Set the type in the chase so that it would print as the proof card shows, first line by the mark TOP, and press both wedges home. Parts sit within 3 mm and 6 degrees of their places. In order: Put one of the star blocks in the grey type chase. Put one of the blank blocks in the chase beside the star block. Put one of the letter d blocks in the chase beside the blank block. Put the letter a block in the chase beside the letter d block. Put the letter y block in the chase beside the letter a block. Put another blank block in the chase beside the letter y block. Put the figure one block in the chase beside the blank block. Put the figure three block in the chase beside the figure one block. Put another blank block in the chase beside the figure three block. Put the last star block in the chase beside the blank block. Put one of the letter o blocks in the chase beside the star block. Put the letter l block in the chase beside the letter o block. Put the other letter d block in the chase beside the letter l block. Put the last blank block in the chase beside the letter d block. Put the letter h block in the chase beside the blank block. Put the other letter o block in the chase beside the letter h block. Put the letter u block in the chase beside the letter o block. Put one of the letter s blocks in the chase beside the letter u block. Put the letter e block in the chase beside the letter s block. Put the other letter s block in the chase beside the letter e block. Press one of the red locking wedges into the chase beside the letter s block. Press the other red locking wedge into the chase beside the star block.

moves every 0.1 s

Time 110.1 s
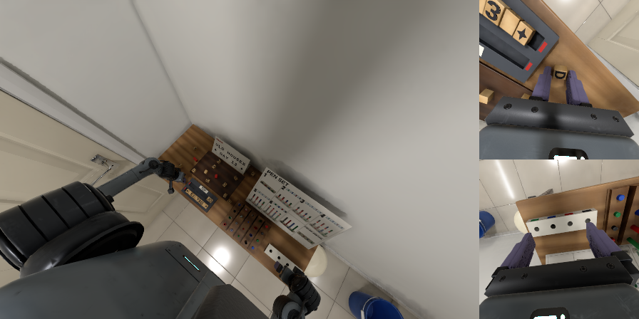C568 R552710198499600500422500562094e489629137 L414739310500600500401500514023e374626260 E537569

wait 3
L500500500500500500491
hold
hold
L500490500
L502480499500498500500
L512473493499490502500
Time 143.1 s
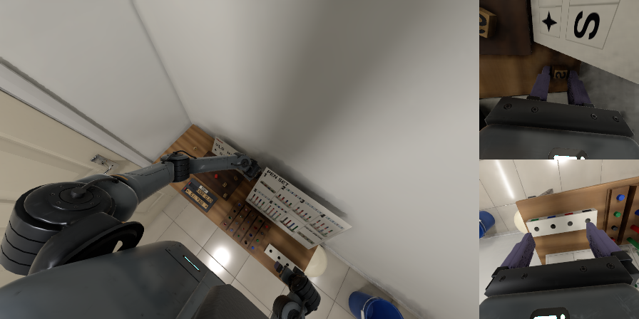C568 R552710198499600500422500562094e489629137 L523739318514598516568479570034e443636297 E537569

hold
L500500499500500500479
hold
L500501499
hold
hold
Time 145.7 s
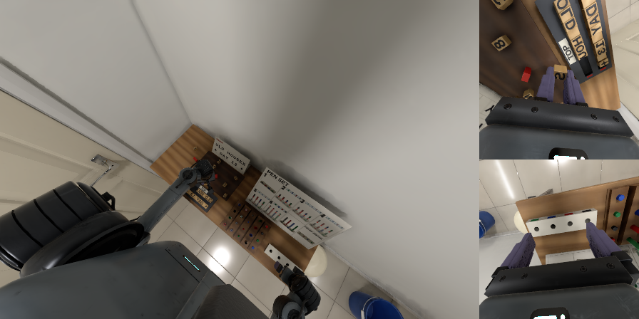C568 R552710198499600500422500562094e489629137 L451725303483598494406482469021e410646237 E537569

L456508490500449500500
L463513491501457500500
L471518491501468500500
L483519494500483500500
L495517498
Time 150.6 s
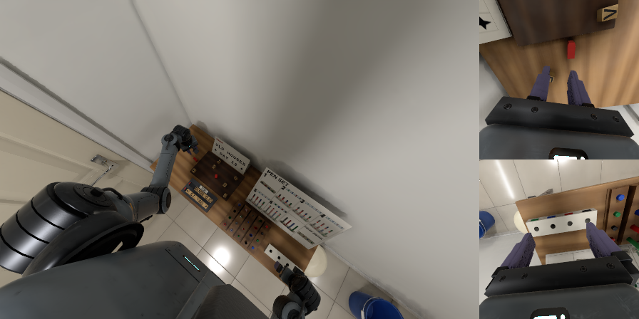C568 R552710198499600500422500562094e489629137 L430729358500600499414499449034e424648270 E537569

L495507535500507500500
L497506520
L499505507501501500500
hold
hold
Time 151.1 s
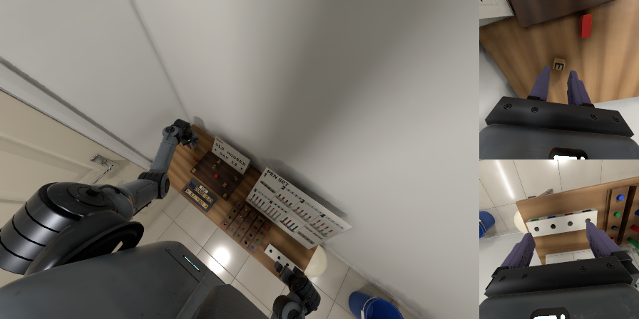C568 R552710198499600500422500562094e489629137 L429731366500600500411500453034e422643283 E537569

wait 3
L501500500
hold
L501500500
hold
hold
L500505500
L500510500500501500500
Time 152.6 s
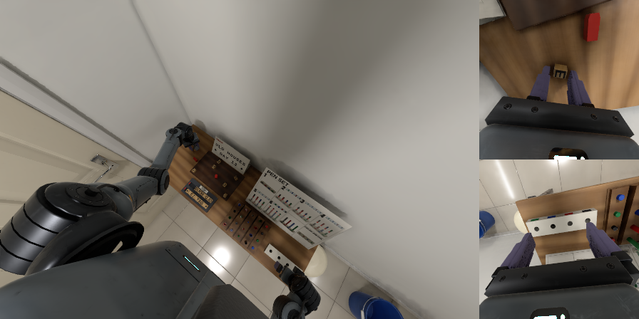C568 R552710198499600500422500562094e489629137 L430739366500600500411500455034e423642287 E537569

hold
L500500500500500500479
L500501500
hold
hold
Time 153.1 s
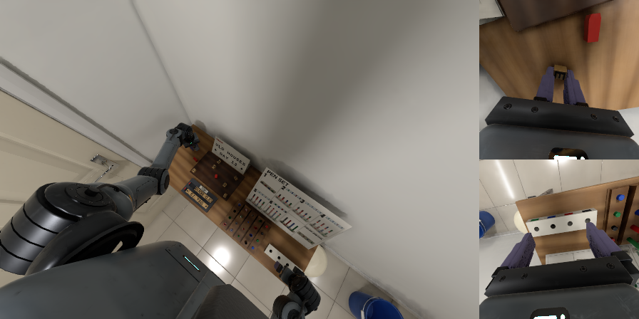C568 R552710198499600500422500562094e489629137 L430739365500600500411500455021e423642287 E537569

hold
hold
L500500500500500500491
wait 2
L501489500
L501478497
L501473482499497501500
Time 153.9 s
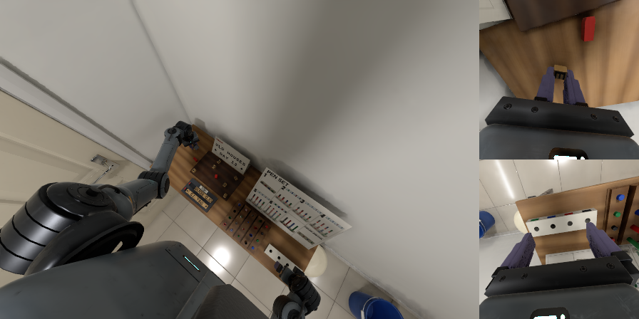C568 R552710198499600500422500562094e489629137 L430733364500600500411500454021e422643283 E537569

L500473464498493502500
L501480449497490503500
L502488441497488504500
L503494438496486505500
L503499435496486505500
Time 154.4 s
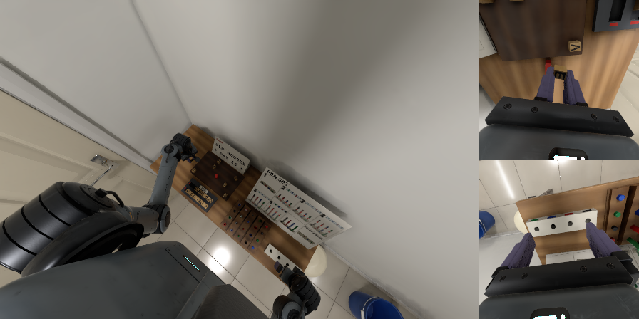C568 R552710198499600500422500562094e489629137 L431725335493600495423491437021e425650254 E537569

L504504434496487504500
L504509435496487503500
L505513442496488503500
L505516451497490503500
L502517468498494502500
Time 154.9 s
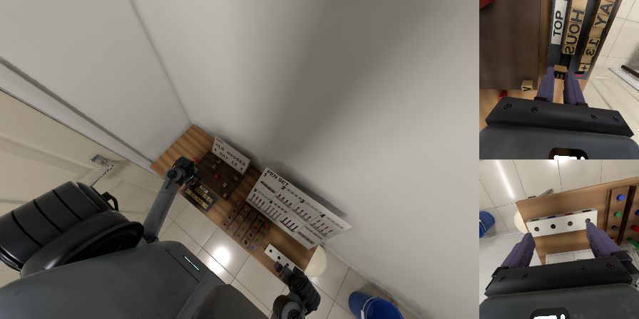C568 R552710198499600500422500562094e489629137 L433731305489599487439483423021e420646230 E537569

L499516485
L499509496
hold
hold
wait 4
L500500501
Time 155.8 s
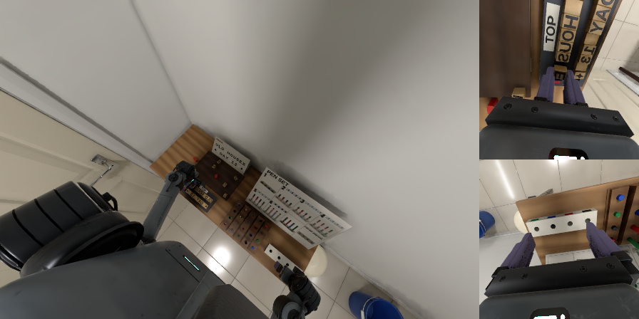C568 R552710198499600500422500562094e489629137 L432734303489598486439483422021e418646228 E537569

hold
hold
hold
L502503497500499500500
L505505494
L505505496e496500502
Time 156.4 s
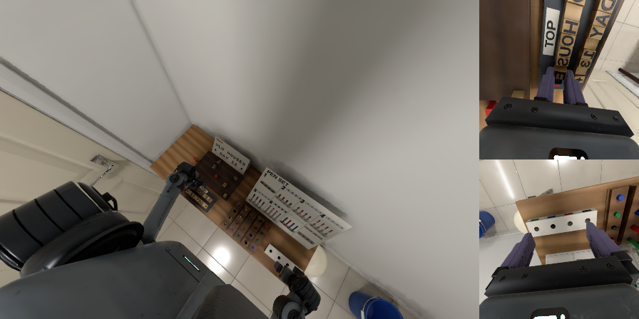C568 R552710198499600500422500562094e489629137 L434736301489598486440482422021e418645228 E537569

L503504500500500499500e497501503
L500503502504500497500e501499495
L500503501507500494500
L501504499509500493500
L502503499509500494515
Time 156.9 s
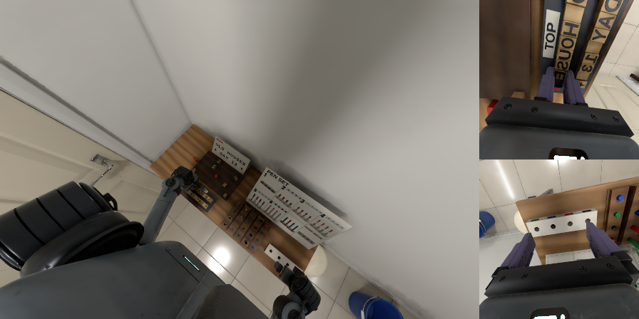C568 R552710198499600500422500562094e489629137 L434737301498600496439495421021e418644224 E537569

L502502499506500496508
L502502499
Le497500501
hold
hold
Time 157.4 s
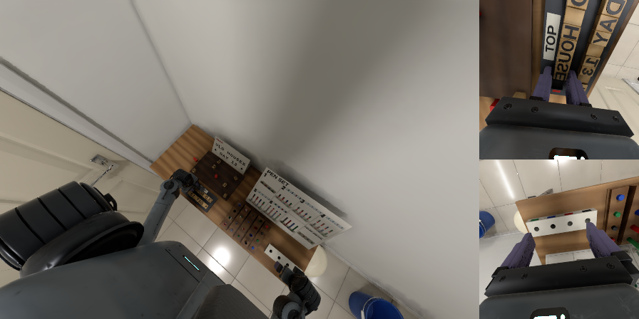C568 R551710198499600500422500562094e489629137 L434738301500600500439500421029e418643221 E537569

hold
hold
hold
L501490500500502500500
L506480501500507500500
L524478505500522500500
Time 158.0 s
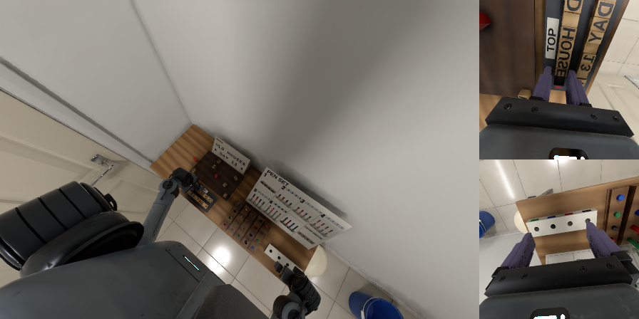C568 R552710198499600500422500562094e489629137 L436732301500600500432500427029e418643220 E537569

L542481510500537500505
L553485514500547500500
L558490514500551500500
L559496514500551500500
L559499514499551500500e509510553
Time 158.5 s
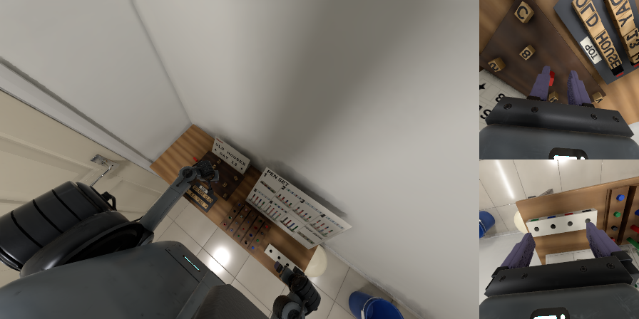C568 R552710198499600500422500562094e489629137 L466727307499600500400499509034e413647237 E537569

L558502513499552500500
L558504513500551500500
L554507511500548499500
L547508509499542499500
L533507506499530500500
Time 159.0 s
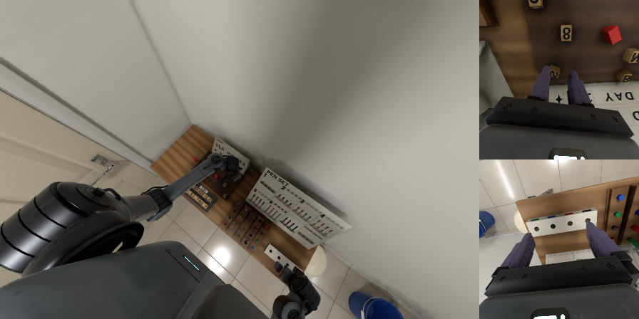C568 R552710198500600500422500562094e489629137 L494730312499600500443499582034e424648266 E537569

L519506504500518500500
L508504501500508500500
hold
hold
L500500500
L500501500
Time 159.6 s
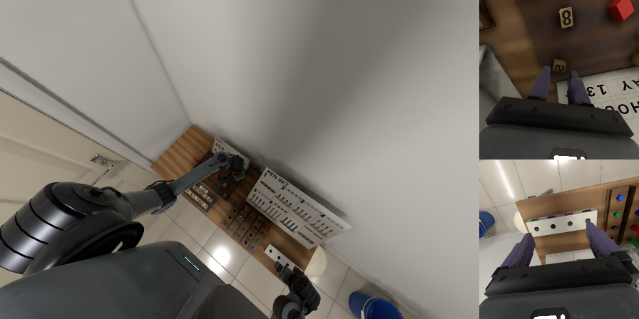C568 R552710198499600500422500562094e489629137 L497732312499600501453499588034e428648272 E537569

L500507500
L500513500
L499514500
L499512500
hold
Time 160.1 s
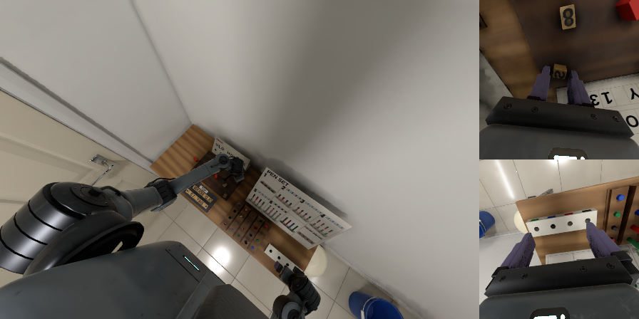C568 R552710198499600500422500562094e489629137 L497738312499600501453499588034e428647274 E537569

L500502500
hold
L500500500500500499479
hold
hold
hold
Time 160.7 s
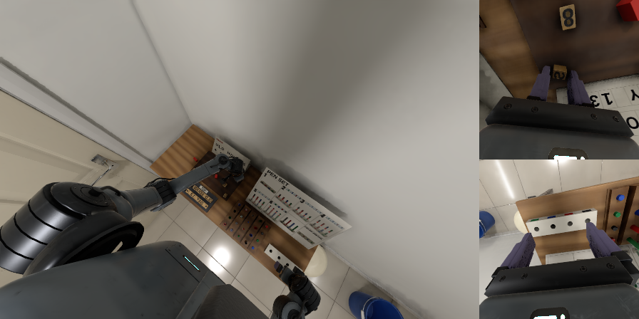C568 R552710198499600500422500562094e489629137 L497738312500600501453499588034e428647274 E537569

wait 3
L500500500500500500491
hold
hold
L501491500
L500480500
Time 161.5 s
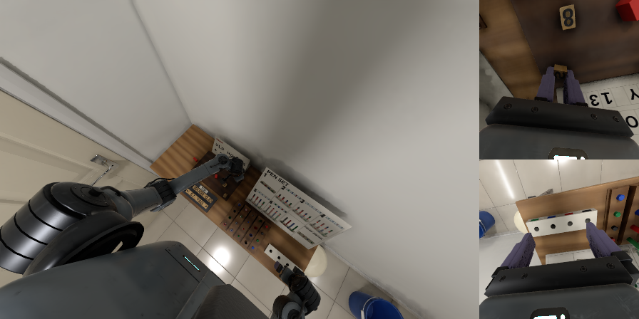C568 R552710198499600500422500562094e489629137 L497736312500600501453499588021e428647274 E537569

L496470499500495501500
L487466498500488501500
L469473496501474502500
L450483494502460503500
L440490493503452504500
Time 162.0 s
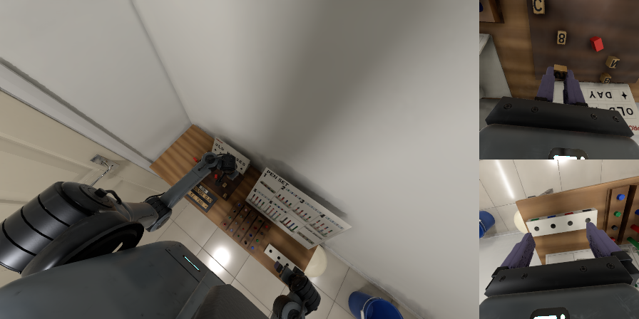C568 R552710198499600500422500562094e489629137 L485722311498600502424497564021e423649256 E537569

L438494494502450505500
L439496494501450505500
L440499492501450505500
L441502491500450505500
L442505492499451504500
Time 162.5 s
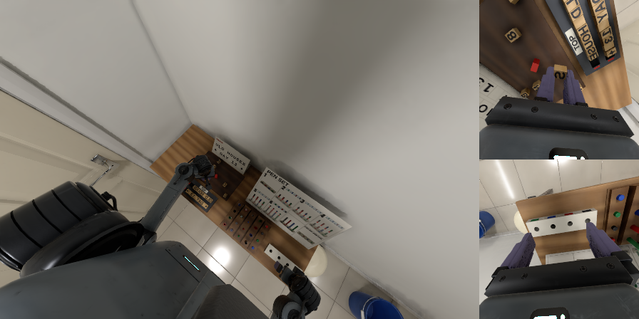C568 R551710198499600500422500562094e489629137 L452720308489599497404488475021e416647234 E537569

L446510491498453504500
L451515491498458504500
L465522492498471503500
L480526494499484502500
L491523497500493501500
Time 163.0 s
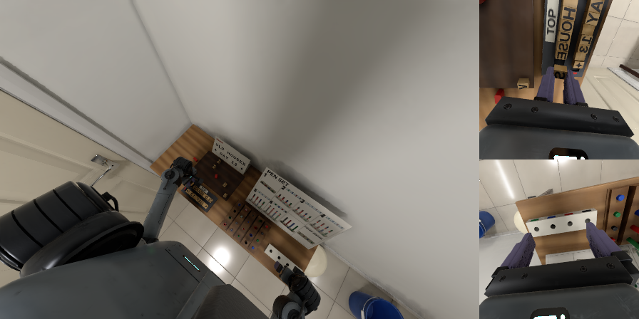C568 R552710198499600500422500562094e489629137 L430729305489598486439482423021e420646228 E537569

L496517499
L499509500
hold
hold
L503503498e495500502
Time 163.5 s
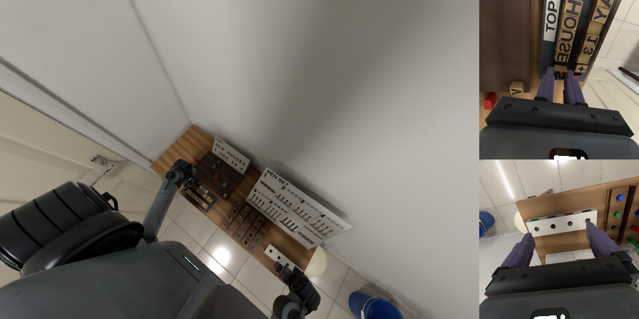C568 R552710198499600500422500562094e489629137 L429734305489598486440482422021e419646229 E537569

L505506497
L503506498
L502504501501500499500
L501503501504500497500
L500504500508500494500
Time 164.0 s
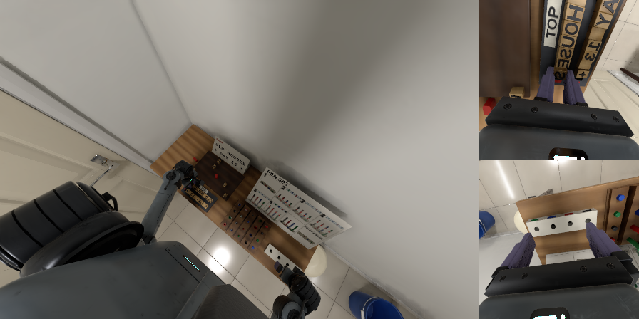C568 R552710198499600500422500562094e489629137 L430737304491599488440485422021e418646229 E537569

L502504499509500493500
L503503498508500494514
L502503499505500496508
hold
hold
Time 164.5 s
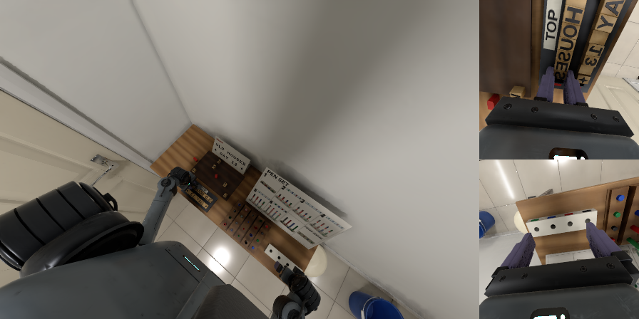C568 R552710198499600500422500562094e489629137 L431738303500600499439500421028e419644223 E537569

hold
hold
hold
hold
hold
L499491500
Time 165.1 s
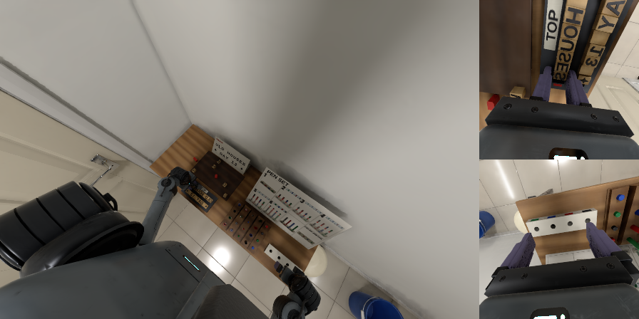C568 R552710198499600500422500562094e489629137 L431738303500600499439499421029e418644223 E537569

L499482503500501499500
L500479517497502495500
L500481533492503491500
L503487543489505488500
L504493546488506486500
